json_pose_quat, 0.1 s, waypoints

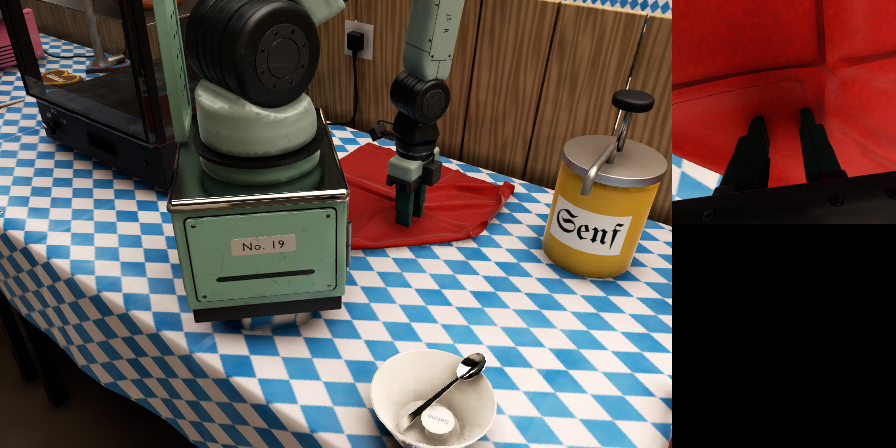R 258 153 15, 0 0 -100, 71 71 0, 30. Camera -2 -694 573, 12 82 -55, 99 -14 0
{"arm": {"position": [0.258, 0.153, 0.015], "rotation": [0.000, -0.383, -0.924, -0.002], "gripper": 0.030}}

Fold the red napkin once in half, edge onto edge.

{"arm": {"position": [0.258, 0.153, 0.013], "rotation": [0.000, -0.381, -0.924, -0.003]}}
